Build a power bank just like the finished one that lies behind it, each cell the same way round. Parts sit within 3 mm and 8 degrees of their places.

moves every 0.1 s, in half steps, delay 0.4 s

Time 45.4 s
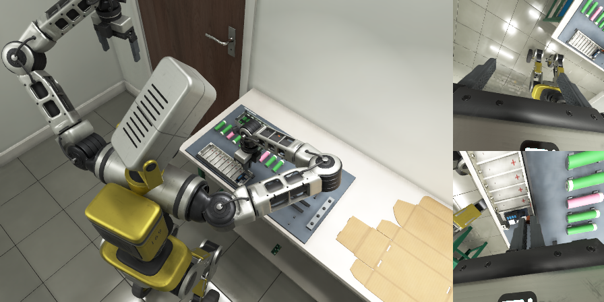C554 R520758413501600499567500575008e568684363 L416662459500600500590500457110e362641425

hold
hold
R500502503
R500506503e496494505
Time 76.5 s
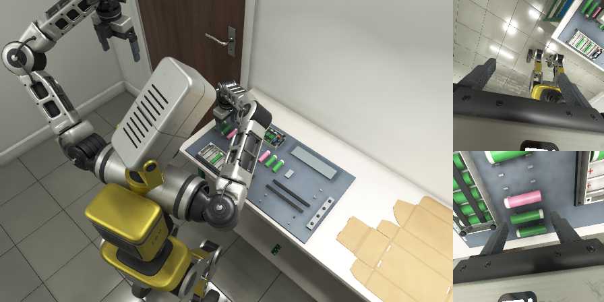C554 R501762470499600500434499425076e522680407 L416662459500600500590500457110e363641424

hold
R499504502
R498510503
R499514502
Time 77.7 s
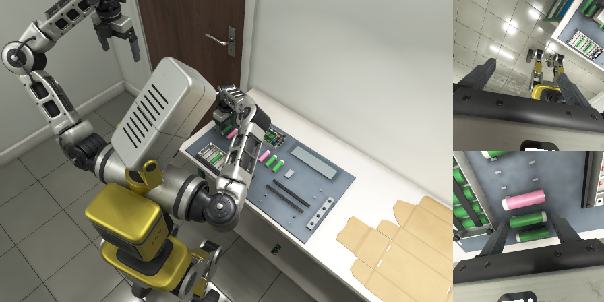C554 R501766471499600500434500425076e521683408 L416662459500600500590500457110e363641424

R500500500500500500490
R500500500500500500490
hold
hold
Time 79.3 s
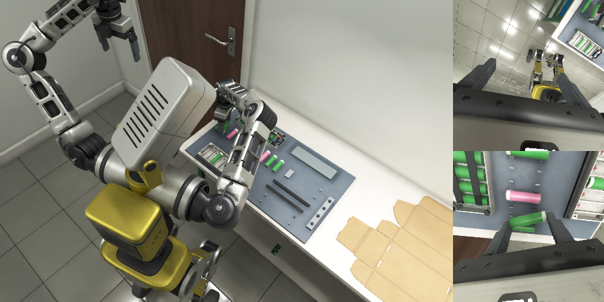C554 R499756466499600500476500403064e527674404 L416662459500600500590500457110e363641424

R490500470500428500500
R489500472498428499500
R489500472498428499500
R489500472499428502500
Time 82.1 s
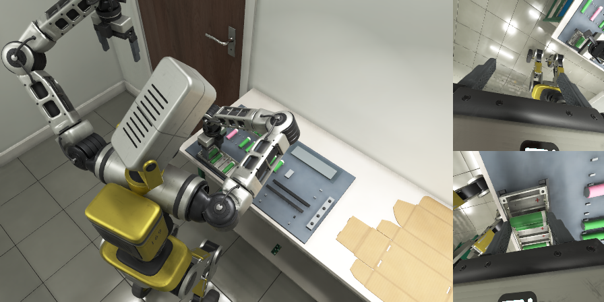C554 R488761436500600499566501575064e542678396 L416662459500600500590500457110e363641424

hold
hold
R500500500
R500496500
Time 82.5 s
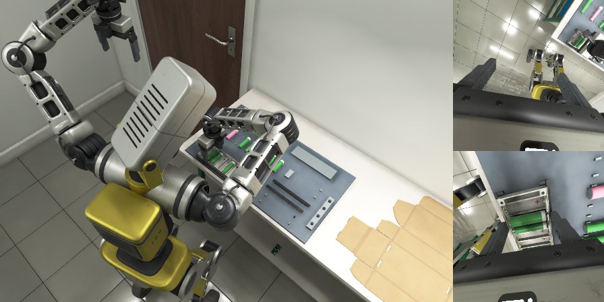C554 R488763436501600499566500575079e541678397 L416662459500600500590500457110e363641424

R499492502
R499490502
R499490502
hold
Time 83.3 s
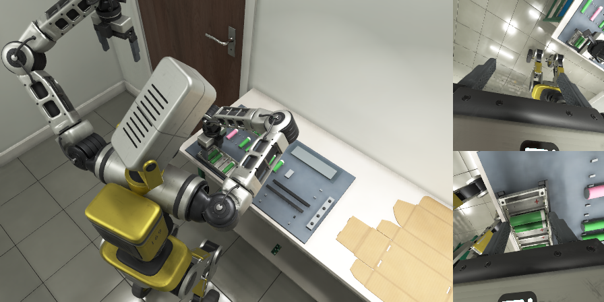C554 R488761436501600499566500575071e541677397 L416662459500600500590500457110e363641424

hold
hold
R500506500
R500510500
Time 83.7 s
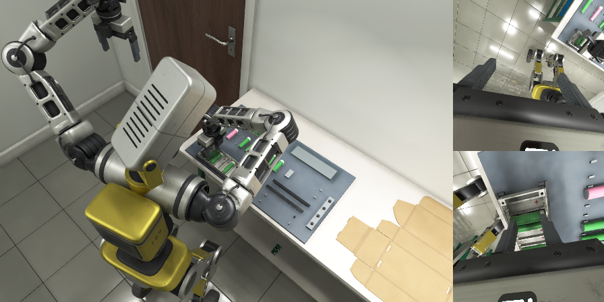C554 R488761436501600499566500575042e541677397 L416662459500600500590500457110e363641424

R500512500
R500512500
R501516498
R502518497
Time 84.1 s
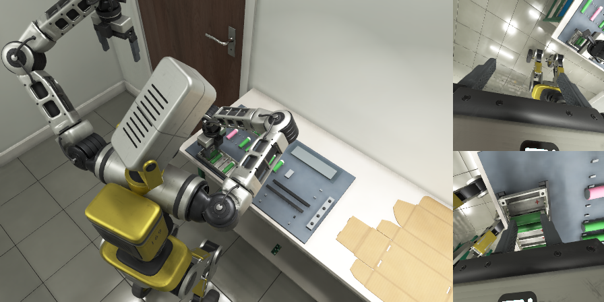C554 R488762436501600499566500575042e541677397 L416662459500600500590500457110e363641424

hold
hold
R505486496
R514466495500500500505
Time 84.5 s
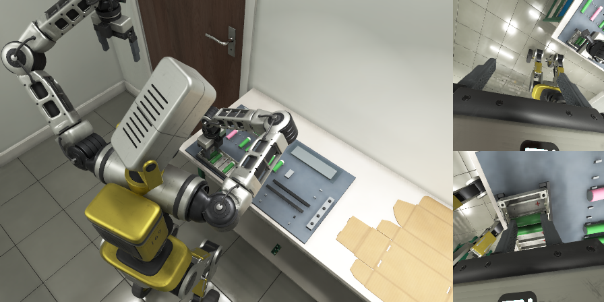C554 R487764436501600500566500575042e540679398 L416662459500600500590500457110e363641424

R545460493
R577472487500500500507
R599486484
R605496483497500500506
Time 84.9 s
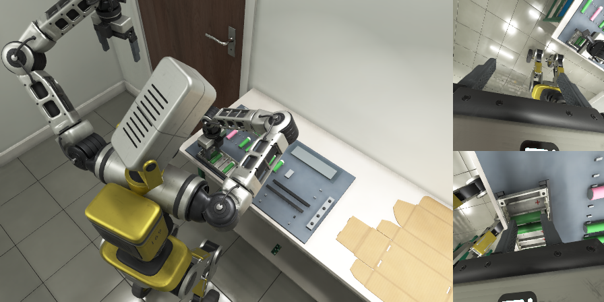C554 R489761436501600500566500575047e542677396 L416662459500600500590500457110e363641424

R606500482e553500435
R604502481500500500506e546498435
R599500481
R599500484501500498506
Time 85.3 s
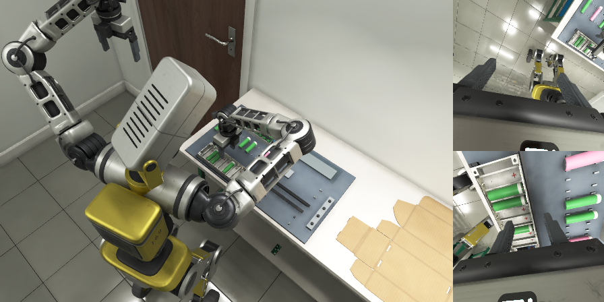C554 R508757432500600499566500575059e555675384 L417662459500600500590500457110e363641424

R602502484
R602504484498500499505
R596508485
R581514485
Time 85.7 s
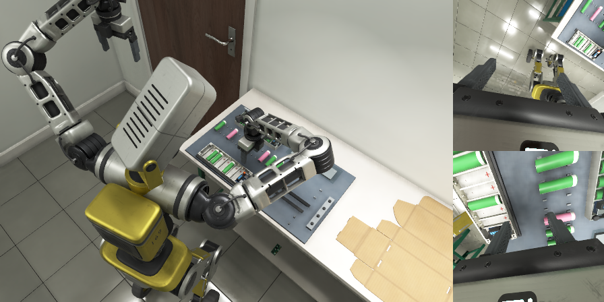C554 R530757428500600500566500575071e564676369 L416662459500600500590500457110e363641424

R553522489
R526528495
R508520499
hold
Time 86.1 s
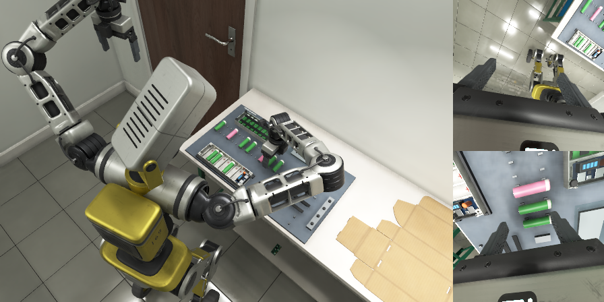C554 R550759425500600499566501575076e569680359 L417662459500600500590500457110e363641424

R499500502
hold
hold
hold
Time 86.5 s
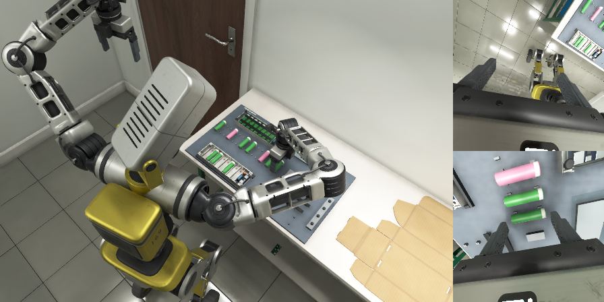C554 R554763424500600499566500575076e569682358 L416662459500600500590500457110e363641424

R499506502
R499512502e498498506
R499516502500502500500
R499514502
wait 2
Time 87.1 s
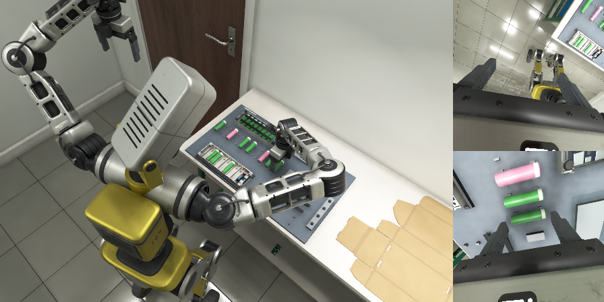C554 R554764424501600499566500575076e569682359 L416662459500600500590500457110e363641424

R502500501500500500460
R500500500500500500460
R500500500500500500460
R500500500500500500490
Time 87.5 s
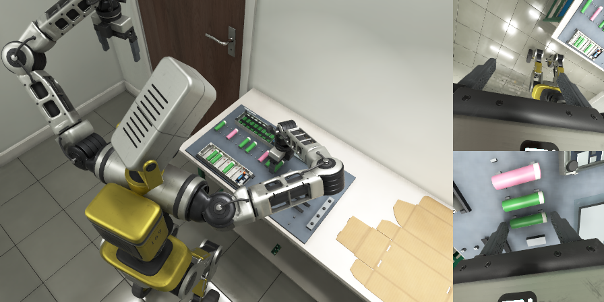C554 R553766424501600499567500574076e569682360 L417662459500600500590500457110e363641424

R500500500500500500490
R500500500500500500490
hold
hold
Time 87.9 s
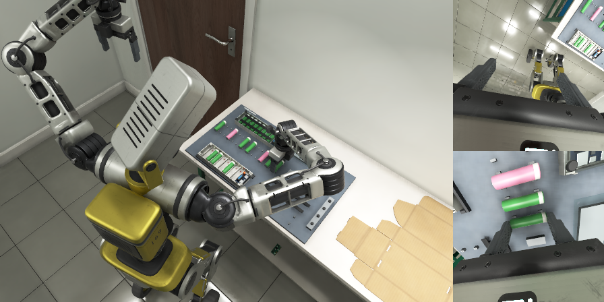C554 R553766425501600499567500574064e569682360 L416662459500600500590500457110e363641424

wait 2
R498478499
R490456497
R464450491
R435458484
R412474477
R402490474500498500500e488480519
R401498476e486482529
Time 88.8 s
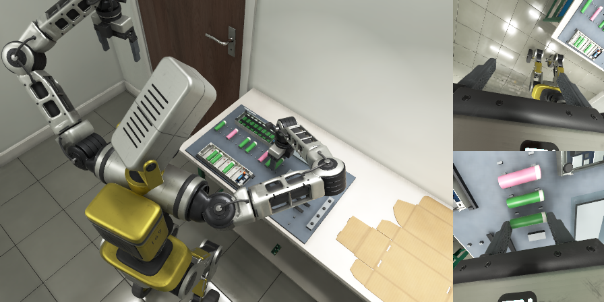C554 R550759424500600499567500574064e569680358 L417662459500600500590500457110e363641424

R402498477e482484537
R408502479e480486540
R421508479
R446518485
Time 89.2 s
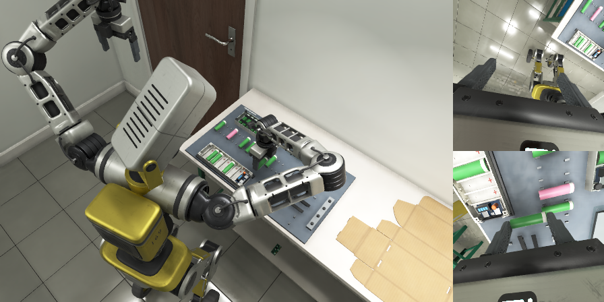C554 R530755419501600500566499575064e567675362 L416662459500600500590500457110e363641424

R472524491
R488518496
hold
hold
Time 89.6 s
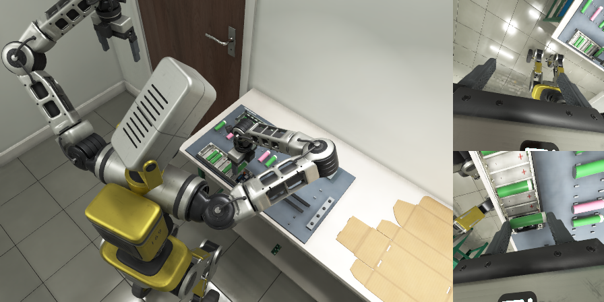C554 R514757415501600500566500575064e563674370 L416662459500600500590500457110e363641424

hold
hold
R502504501500500500507
R503508500
R503514500
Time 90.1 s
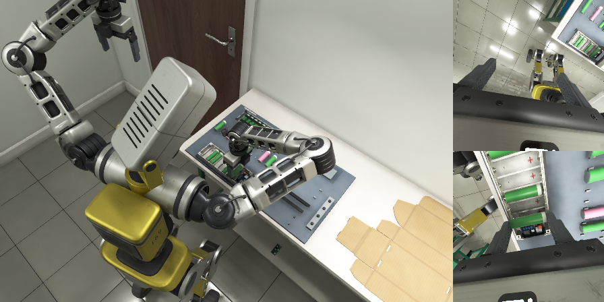C554 R512759414501600499566500575064e562675372 L416662459500600500590500457110e363641424

R500516500
R500514500
R500510500500500500514
R500506500500500500507
R500502500
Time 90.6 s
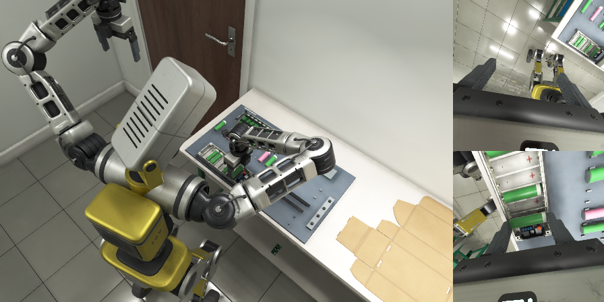C554 R512762414501600499566500575064e562676372 L416662459500600500590500457110e363641424

hold
hold
R500496500
R501492498
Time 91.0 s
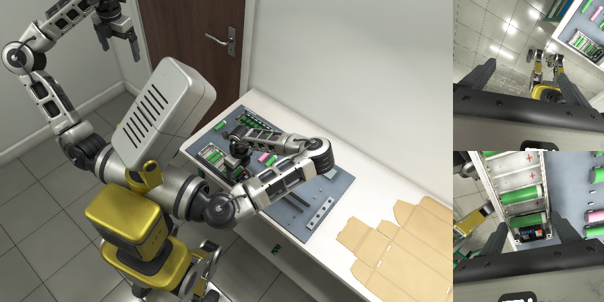C554 R512763414501600499566500575072e562677373 L416662459500600500590500457110e363641424

R501490498
R498490499
hold
R500498500
R502500501500500500470
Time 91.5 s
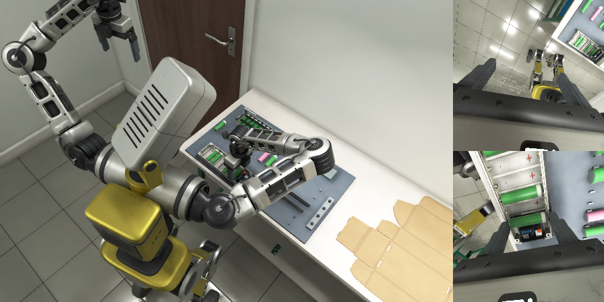C554 R513762414501600499566500575072e563676372 L416662459500600500590500457110e363641424

hold
R500500500
hold
hold
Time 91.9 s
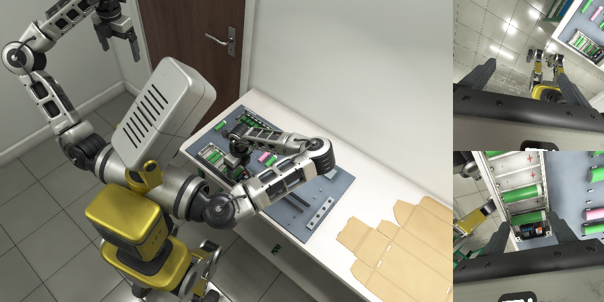C554 R512761414501600499566500575070e562676372 L416662459500600500590500457110e363641424

R500506500
R500512500
R501514498
R500512500
R500514500
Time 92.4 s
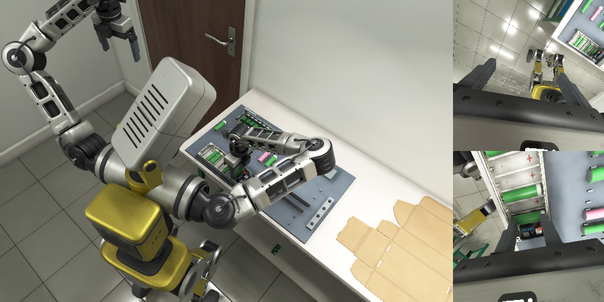C554 R512761414501600500566500575042e562676372 L416662459500600500590500457110e363641424

R500516500
R500512500
hold
hold
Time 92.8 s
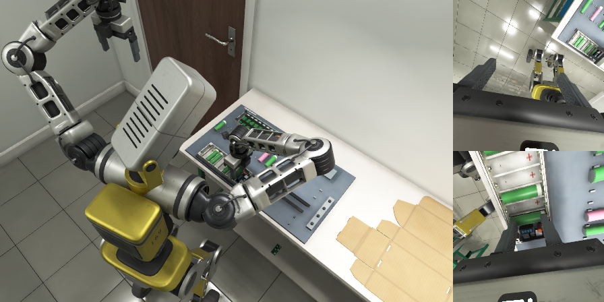C554 R512763414501600500566500575042e562677372 L416662458500600500590500457110e363641424

R500490500
R505472504500500500508
R531464516e508480476
R560470527500500500510e511484468
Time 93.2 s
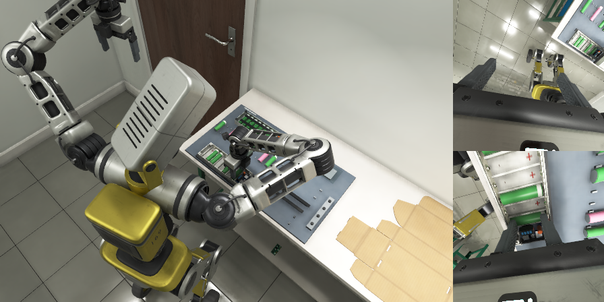C554 R513764414501600499566500575042e563678373 L416662458500600500590500457110e363641424

R578484536
R586496539500500500509
R587502540
R584504541500500500507
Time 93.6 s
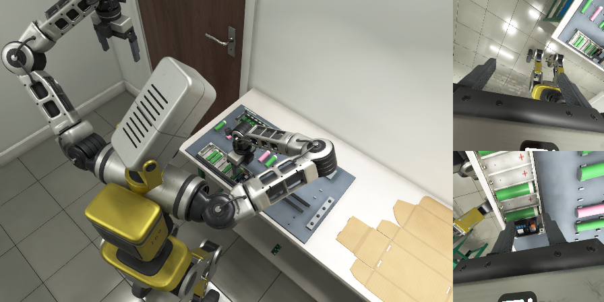C554 R519758417501600500566500575060e564675368 L416662458500600500590500457110e363641424

R576506539
R562512531
R538520519
R517526508
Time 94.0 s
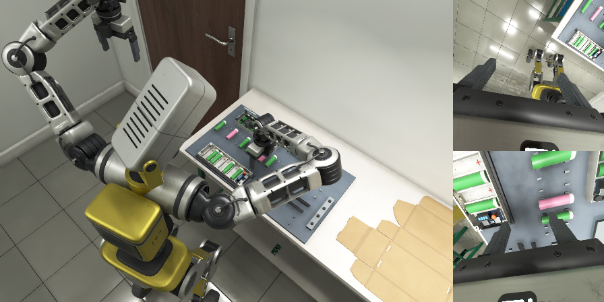C554 R538758426500600499566500575076e566678364 L416662459500600500590500457110e363641424

R503518502
R500506500501500498504
hold
R500500500500500500497
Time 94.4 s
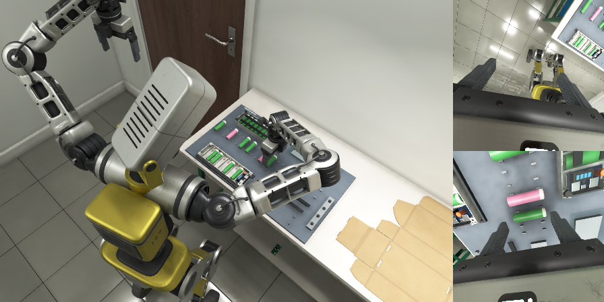C554 R547762430500600499566501575076e567681365 L417662459500600500590500457110e363641424

R500500500
hold
hold
R500506500
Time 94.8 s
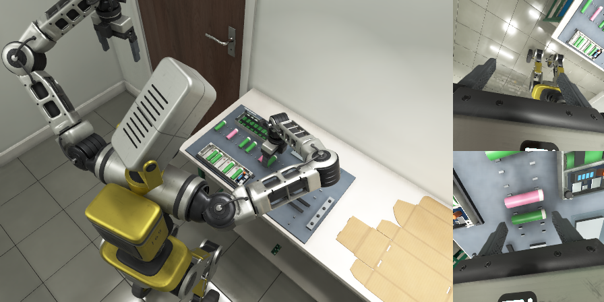C554 R547763430501600500566500575080e567681366 L416662459500600500590500457110e363641424

R500514500
R500516500500502500500
R500514500
R500508500
hold
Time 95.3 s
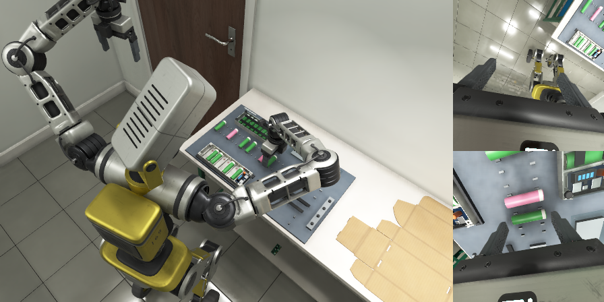C554 R547764430500600499566500575077e567682366 L416662459500600500590500457110e363641424

hold
R500500500500500500460
R500500500500500500460
R500500500500500500460
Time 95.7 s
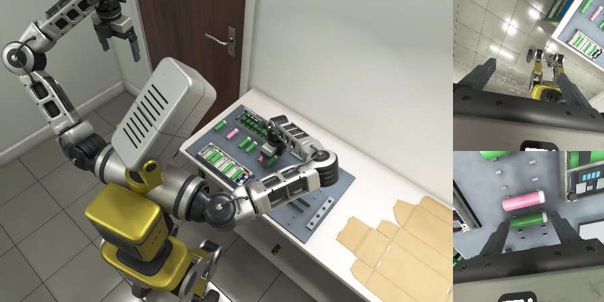C554 R547766430500600499567500574077e566683366 L416662459500600500590500457110e363641424

R500500500500500500490
R500500500500500500490
R500500500500500500490
hold
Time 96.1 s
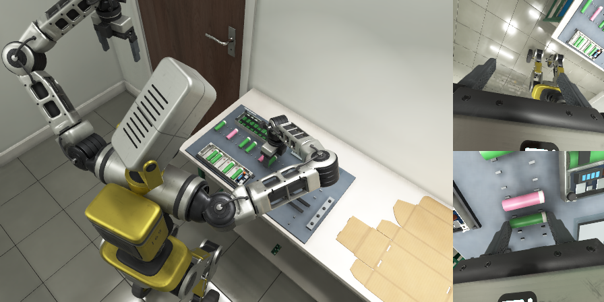C554 R547766430501600499567500574064e566683366 L416662459500600500590500457110e363641424

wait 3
R498478499
R490458497e499474492
R466450489
R438456479
R420474473
R411492469
R407500468
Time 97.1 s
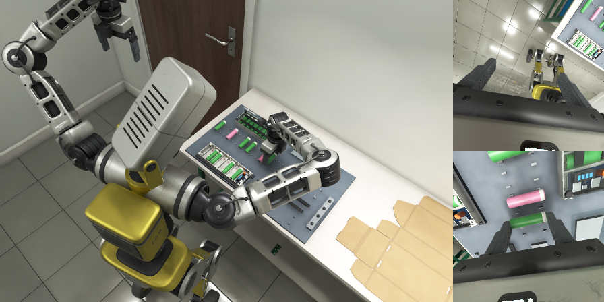C554 R544759429500600500567500574064e566679365 L417662459500600500590500457110e363641424

R404500471
R413504473e477486538
R426510475e478492536
R450520483e483500530
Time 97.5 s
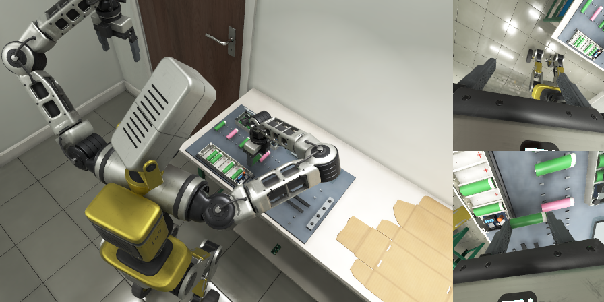C554 R525756423501600500567500574064e564675368 L417662459500600500590500457110e363641424

R474526491
R491516498
hold
R500500500500498500500
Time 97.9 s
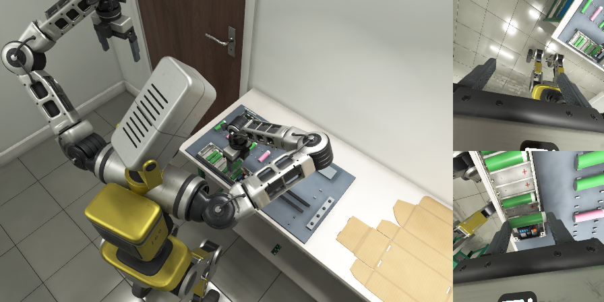C554 R509758418501600500567500574064e560673375 L416662459500600500590500457110e362641424

hold
hold
R502502501500500500507
R500504503
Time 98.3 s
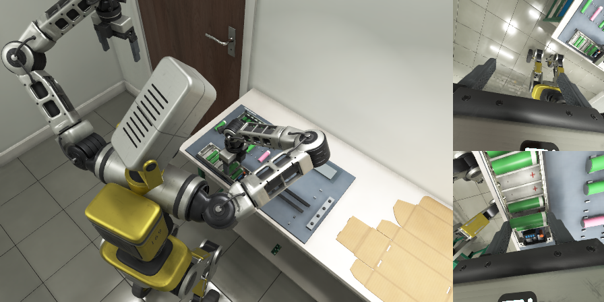C554 R508760418501600499567500575064e559674377 L416662459500600500590500457110e362641424

R502510501
R502514501
R500512500
R499508502500500500514
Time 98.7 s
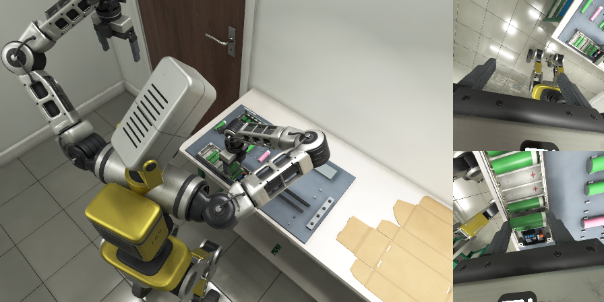C554 R508761418500600499566500575064e559675377 L416662459500600500590500457110e362641424

R500506500500500500507
hold
hold
R500498500
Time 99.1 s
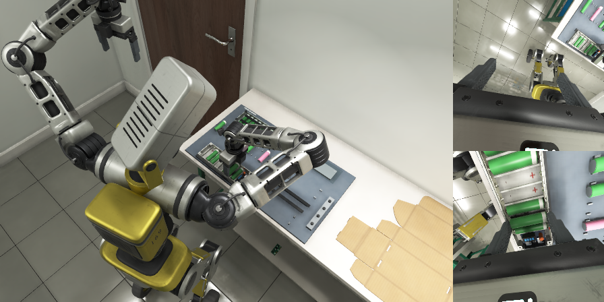C554 R508763418501600499566500575078e559676378 L416662459500600500590500457110e362641424

R500496500
R500492500
R500490500
R500490500
R500494500
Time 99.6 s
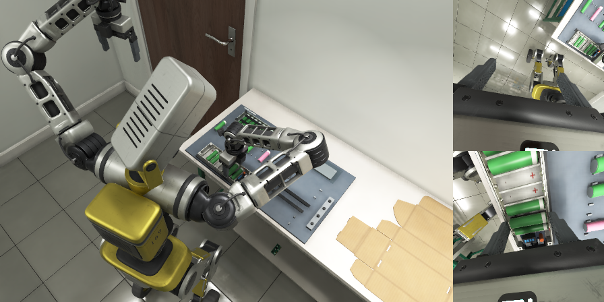C554 R508763418501600499566500575072e559676378 L416662459500600500590500457110e362641424

hold
hold
R500498500500500500470
hold
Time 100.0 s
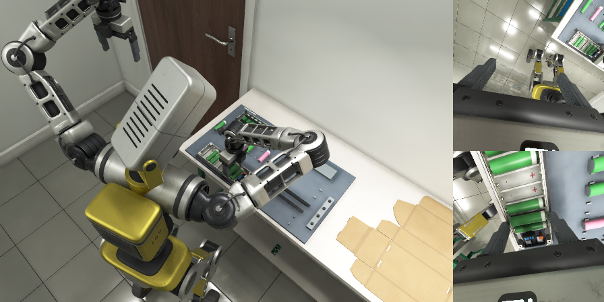C554 R508761418501600499566500575072e559675377 L416662459500600500590500457110e362641424

R500500500
hold
R500504500
R502508501
